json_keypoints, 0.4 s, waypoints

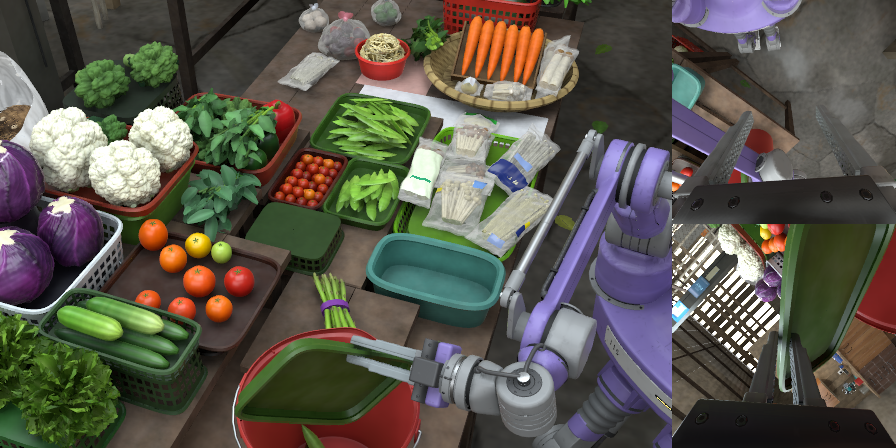R 626 -20 344, 58 -79 -20, 52 55 -66, 14. L 211 162 502, 0 0 -100, 0 100 0, 80. Camera 911 583 1179, -29 -68 -67, -91 41 -2
{"right": {"points": [556.5, 74.9, 367.8, 616.8, -29.4, 354.7, 634.4, -11.0, 332.6]}, "left": {"points": [211.2, 162.3, 621.5, 211.2, 212.3, 501.5, 211.2, 112.3, 501.5]}}

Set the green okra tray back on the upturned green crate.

{"right": {"points": [546.7, -22.2, 394.9, 609.7, -108.3, 338.2, 625.2, -86.1, 328.8]}, "left": {"points": [211.2, 162.4, 621.6, 211.2, 212.4, 501.5, 211.2, 112.4, 501.6]}}
